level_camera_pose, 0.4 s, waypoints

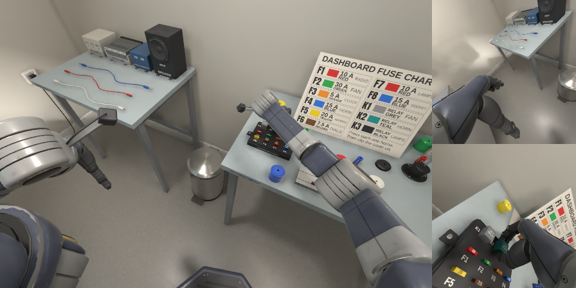R 251 575 560, 31 95 -8, 43 -6 90, 20, tips 13 29 124, 24 64 125, 7 64 125, -11 43 56, -22 42 51. L -285 392 248, 7 100 7, 71 0 -71, 96, tips 15 12 123, 21 -106 124, 4 -106 125, -13 -107 122, -28 -104 102. Base. Camera 626, 0 77 64, 100 0 0
R563644390531595492543494590020t500500500i500500500m500500500r500500500l500500500 L429598312507600507571500429096t500500500i500500500m500500500r500500500l500500500 B500500500

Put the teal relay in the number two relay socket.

R563647389531595490543495590005t505535485i498483494m499483493l501499501
